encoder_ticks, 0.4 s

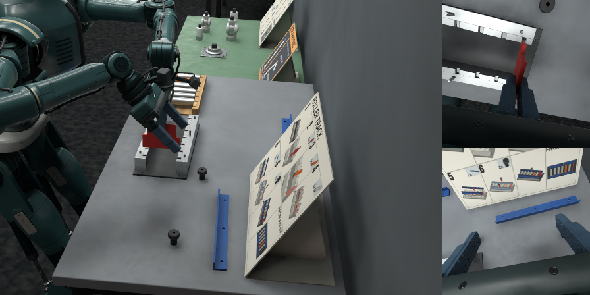R joints 89 81 -80 128 -117 68 -129, 474 -329 217, 68 0 -73, 0 -100 0, 110. L joints 94 -10 -93 74 95 -88 84, 404 -140 130, 0 1 -100, 0 -100 -1, 5. Torso joints 404. Base. Camera 634 -1520 858, -4 87 -49, 100 8 5
3061,2975,1134,3508,712,2824,584,110,3118,1935,988,2888,3130,1050,3001,5,404,0,0,2048

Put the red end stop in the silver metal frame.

3061,2975,1134,3508,712,2823,584,110,3098,1929,975,2881,3113,1068,3000,0,404,0,0,2048
